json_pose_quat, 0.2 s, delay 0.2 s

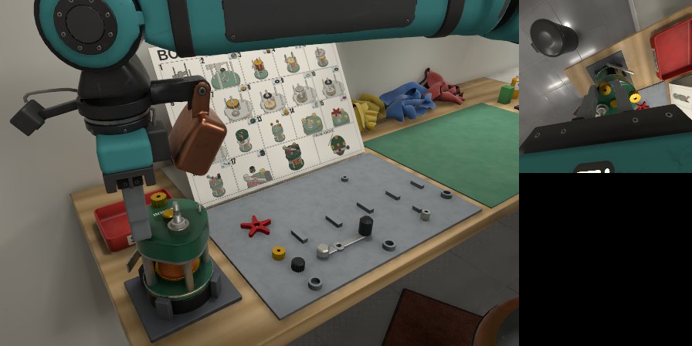R 828 348 136, 0 0 -100, 61 -80 0, 30. Camera 579 667 409, 26 -83 -49, -96 -29 -2
{"arm": {"position": [0.828, 0.348, 0.136], "rotation": [0.000, -0.947, -0.320, -0.002], "gripper": 0.030}}

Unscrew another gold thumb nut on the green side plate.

{"arm": {"rotation": [0.000, -0.945, -0.328, -0.001], "gripper": 0.000}}
